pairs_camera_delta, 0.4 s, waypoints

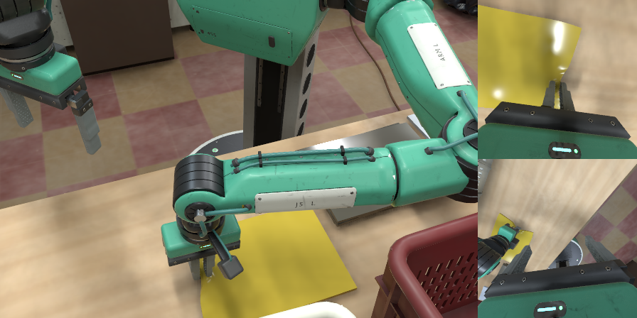R -250 -40 622, 0 68 73, -90 -32 29, 110. L -62 184 750, -5 70 72, -94 20 -26, 10. Camera 697, 0 -69 -73

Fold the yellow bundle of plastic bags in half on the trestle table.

R: position x=+0 y=+0 z=+0 | L: position x=+1 y=+4 z=+6 rotation rx=+0.5 ry=+1.9 rz=-1.8 grip=-5
